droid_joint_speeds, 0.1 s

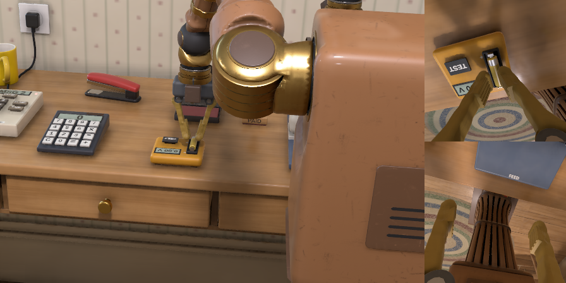R joints 112 0 79 83 112 82 -100, 424 79 232, 0 0 -100, 0 -100 0, 100. L joints 125 8 -13 94 13 -31 -25, 480 358 62, -1 0 -100, 1 -100 0, 10. Torso joints 355. Camera -889 230 690, 90 6 -43, 8 -100 4

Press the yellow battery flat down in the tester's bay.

[-0.01, -0.02, -0.01, -0.04, 0.00, 0.01, -0.03, 0.00, 0.50, -0.11, -0.09, 0.24, -0.07, -0.28, 0.03, 0.58, 0.000]
